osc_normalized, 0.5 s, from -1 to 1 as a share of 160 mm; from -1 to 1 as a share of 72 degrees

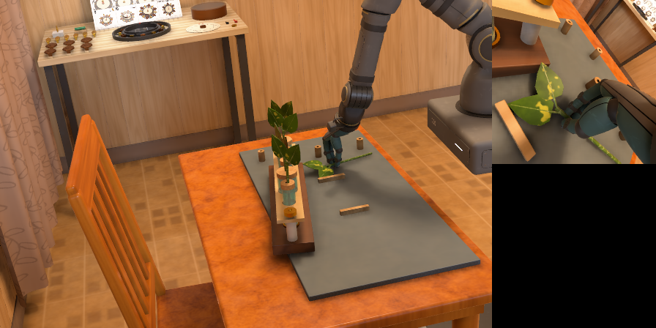R 408 -139 28, 1 19 -98, 37 -91 -17, 2, tips 13 31 104, 18 46 105, 3 47 105. Base. Camera 752 1483 845, -6 -90 -43, -99 12 -11

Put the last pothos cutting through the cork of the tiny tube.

[0.004, 0.001, 0.056, 0.000, 0.000, 0.000, 1.00, 0.000, 0.000, 0.000, 0.000, 0.000, 0.000, 0.000, 0.000, 0.000, 0.000, 0.000, 0.000]
